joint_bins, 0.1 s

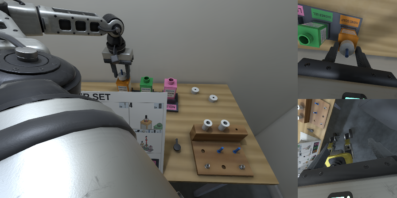R joints 123 51 -81 126 -52 104 -98, 276 -170 404, 0 0 -100, 0 -100 0, 110. L joints 67 101 -83 105 -90 74 48, 296 516 149, 1 0 -100, -69 73 0, 46. Torso joints 485. Base. Head 52 49. Camera 89 61 536, 41 52 -75, 78 -62 0

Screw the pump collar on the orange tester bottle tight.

128 128 128 128 128 128 128 255 126 128 130 128 128 127 168 107 128 128 128 128 128 128
